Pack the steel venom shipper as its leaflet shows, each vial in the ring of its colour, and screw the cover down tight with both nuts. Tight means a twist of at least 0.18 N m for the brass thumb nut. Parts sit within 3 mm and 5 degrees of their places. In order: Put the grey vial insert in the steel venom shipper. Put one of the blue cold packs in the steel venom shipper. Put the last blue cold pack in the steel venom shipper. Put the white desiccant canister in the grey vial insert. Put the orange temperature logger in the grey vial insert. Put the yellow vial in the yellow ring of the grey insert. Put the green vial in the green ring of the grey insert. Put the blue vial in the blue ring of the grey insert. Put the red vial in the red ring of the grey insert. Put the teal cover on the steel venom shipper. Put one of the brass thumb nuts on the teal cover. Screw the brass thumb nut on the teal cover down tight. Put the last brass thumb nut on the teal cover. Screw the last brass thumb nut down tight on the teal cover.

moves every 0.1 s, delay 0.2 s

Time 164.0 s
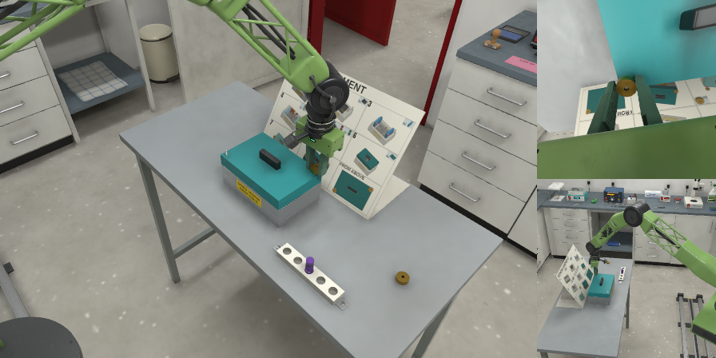C543 R528680448500600500429500570028e446538426

R499499500500516500500
R499499500500527500500
R499499500500536500500
R499499500500541500500
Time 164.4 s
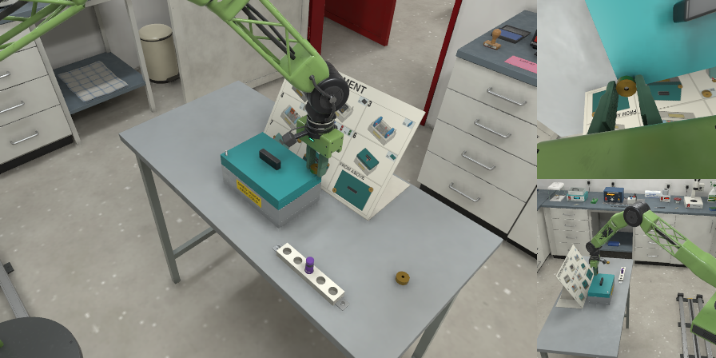C543 R528680448500600500446500584028e446538426

R499499500500541500500
R499499500500541500500
R499499500500541500500
R499499500500542500500
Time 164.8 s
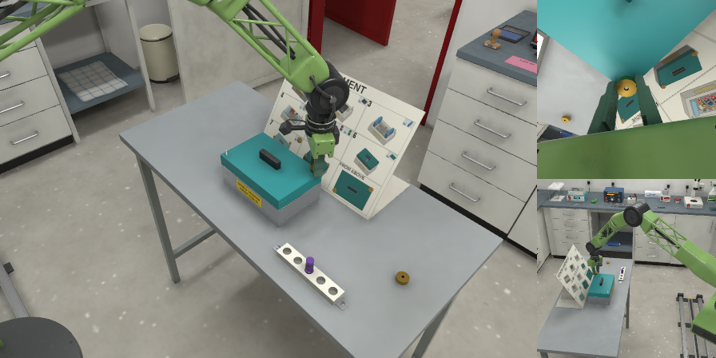C543 R528680448500600500495500600028e446538426

R499499500500542500500
R499499500500541500500
R499499500500541500500
R499499500500541500500
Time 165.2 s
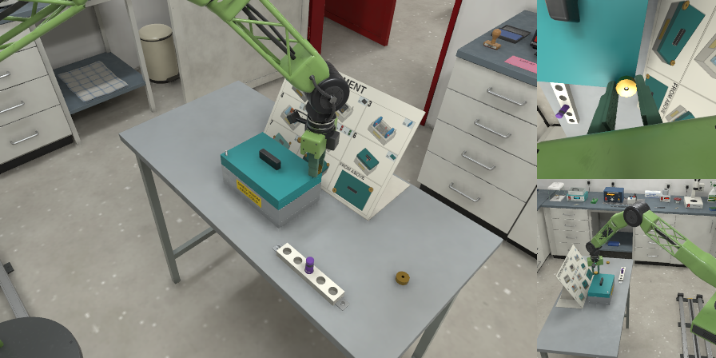C543 R528680448500600500553500585028e446538426

R499499500500541500500
R499499500500541500500
R499499500500542500500
R499499500500542500500
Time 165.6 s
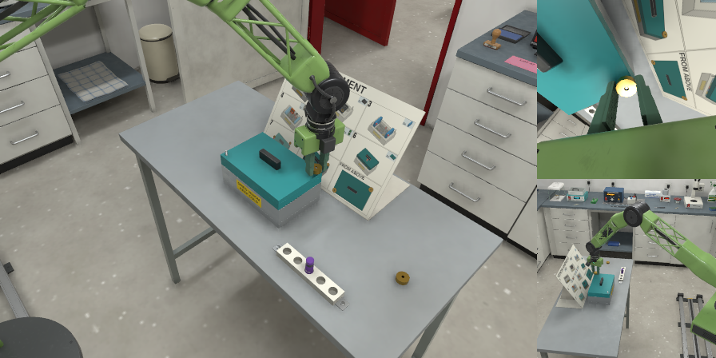C543 R528680448500600500592500540028e446538426

R499499500500541500500
R499499500500541500500
R499499500500542500500
R499499500500540500500
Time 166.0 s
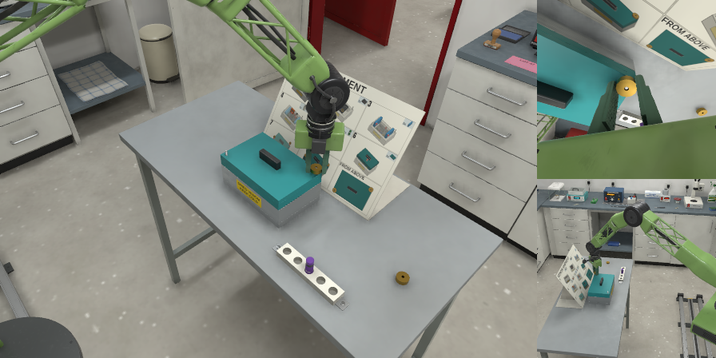C543 R528680448500600500596500473028e446538426

R499499500500532500500
R499499500500523500500
R499499501500513500500
hold
